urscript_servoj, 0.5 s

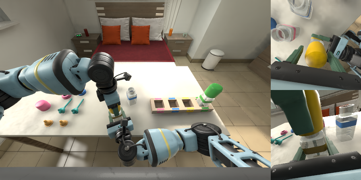R joints 74 9 -99 109 -36 -81 -92, 446 104 53, 91 37 -17, 37 -93 0, 51. L joints 112 31 -83 115 87 -96 17, 433 99 134, 0 0 -100, -91 -41 0, 76. Torso joints 390. Base. Head 0 49. Camera 199 0 510, 66 0 -75, 0 -100 0
servoj([1.2981, 0.1633, -1.7249, 1.9037, -0.6226, -1.4190, -1.6091]) # right
rq_move(136) # right
servoj([1.9576, 0.5421, -1.4471, 2.0001, 1.5176, -1.6747, 0.3017]) # left
rq_move(80) # left
set_torso([0.390])
set_base([0.000, 0.000, 0.0000])
set_head([0.0010, 0.8485])

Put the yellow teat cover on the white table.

servoj([1.2980, 0.1631, -1.7251, 1.9036, -0.6234, -1.4191, -1.6089]) # right
rq_move(162) # right
rq_move(154) # left
